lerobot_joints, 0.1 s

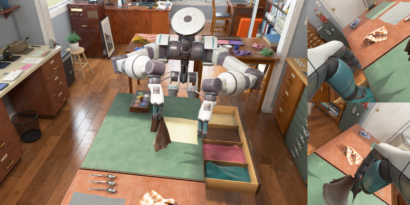R joints 128 31 -75 77 65 -78 39, 954 -114 1086, 3 0 -100, 99 11 3, 0, tips 21 52 152, 28 70 154, 7 66 153. L joints 121 33 -74 81 60 -74 42, 951 125 1005, 4 0 -100, -99 10 -4, 50, tips 21 -23 153, 30 -93 155, 6 -93 155. Torso joints 325. Base. Camera 1984 13 1849, -83 -12 -55, -14 99 0
{"right_j1.pos": 128.2, "right_j2.pos": 30.7, "right_j3.pos": -74.7, "right_j4.pos": 76.6, "right_j5.pos": 64.8, "right_j6.pos": -77.5, "right_j7.pos": 38.6, "right_grip.pos": 0, "right_thumb_x.pos": 21.2, "right_thumb_y.pos": 51.7, "right_thumb_z.pos": 151.6, "right_index_x.pos": 28.1, "right_index_y.pos": 69.8, "right_index_z.pos": 154.0, "right_middle_x.pos": 6.6, "right_middle_y.pos": 66.1, "right_middle_z.pos": 153.0, "left_j1.pos": 121.4, "left_j2.pos": 33.4, "left_j3.pos": -74.2, "left_j4.pos": 81.1, "left_j5.pos": 59.7, "left_j6.pos": -74.0, "left_j7.pos": 41.5, "left_grip.pos": 42, "left_thumb_x.pos": 21.1, "left_thumb_y.pos": -23.1, "left_thumb_z.pos": 152.9, "left_index_x.pos": 30.2, "left_index_y.pos": -93.2, "left_index_z.pos": 154.8, "left_middle_x.pos": 5.7, "left_middle_y.pos": -93.1, "left_middle_z.pos": 154.6, "t1.pos": 324.7, "forward.pos": 0.0, "left.pos": 0.0, "turn_left.pos": 0.0}

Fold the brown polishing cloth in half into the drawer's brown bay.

{"right_j1.pos": 128.2, "right_j2.pos": 30.7, "right_j3.pos": -74.7, "right_j4.pos": 76.6, "right_j5.pos": 64.9, "right_j6.pos": -77.5, "right_j7.pos": 38.6, "right_grip.pos": 0, "right_thumb_x.pos": 26.2, "right_thumb_y.pos": 84.3, "right_thumb_z.pos": 135.5, "right_index_x.pos": 29.0, "right_index_y.pos": 45.9, "right_index_z.pos": 142.9, "right_middle_x.pos": 6.8, "right_middle_y.pos": 56.7, "right_middle_z.pos": 148.0, "left_j1.pos": 121.4, "left_j2.pos": 33.4, "left_j3.pos": -74.2, "left_j4.pos": 81.1, "left_j5.pos": 59.7, "left_j6.pos": -74.0, "left_j7.pos": 41.5, "left_grip.pos": 42, "left_thumb_x.pos": 21.3, "left_thumb_y.pos": -23.2, "left_thumb_z.pos": 152.9, "left_index_x.pos": 30.1, "left_index_y.pos": -92.8, "left_index_z.pos": 154.7, "left_middle_x.pos": 5.8, "left_middle_y.pos": -92.6, "left_middle_z.pos": 154.5, "t1.pos": 324.7, "forward.pos": 0.0, "left.pos": 0.1, "turn_left.pos": 0.0}
